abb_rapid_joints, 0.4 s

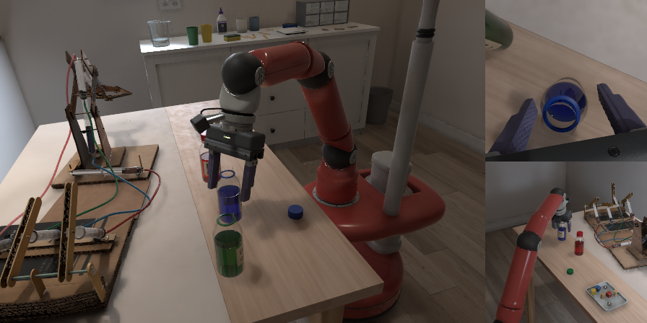R joints -27 25 17 60 -8 79 5, 538 357 72, 24 17 -96, 60 -80 0, 72. Torso joints 189. Camera 657 916 443, -23 -85 -48, -96 29 -5
MoveAbsJ [-26.9,24.8,16.6,60.1,-8.5,79.0,4.7], vmax, fine, tool0;
g_MoveTo 72.4;
Set_torso [189.0];

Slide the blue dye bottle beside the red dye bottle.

MoveAbsJ [-26.7,24.8,16.7,60.1,-8.1,78.9,4.7], vmax, fine, tool0;
g_MoveTo 12.5;
